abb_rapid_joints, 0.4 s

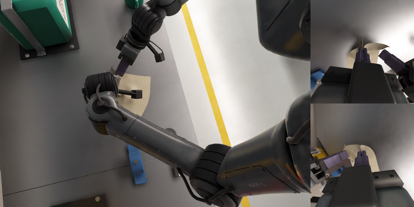R joints -16 12 -26 90 -16 -33 63, 343 -45 53, 42 44 -79, -21 -80 -56, 2. L joints 5 10 -31 80 -46 -59 60, 371 33 59, 7 -26 -96, -28 -93 23, 2. Torso joints 734. Base. Camera 228 302 875, -1 -28 -96, -100 -4 2
T_ROB_R: MoveAbsJ [-16.2,12.0,-26.0,90.4,-16.2,-33.1,62.6], vmax, fine, tool0;
T_ROB_R: g_MoveTo 2.0;
T_ROB_L: MoveAbsJ [5.1,9.6,-31.2,79.6,-45.6,-58.9,59.6], vmax, fine, tool0;
T_ROB_L: g_MoveTo 2.3;
Set_torso [734.5];
Set_base [0.0,0.0,0.0];

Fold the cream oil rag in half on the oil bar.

T_ROB_R: MoveAbsJ [-18.7,12.6,-26.1,92.2,-14.7,-30.1,61.9], vmax, fine, tool0;
T_ROB_R: g_MoveTo 5.4;
T_ROB_L: MoveAbsJ [-0.3,19.4,-40.4,90.7,-28.8,-49.1,53.8], vmax, fine, tool0;
T_ROB_L: g_MoveTo 0.3;
Set_base [-0.1,0.2,0.0];
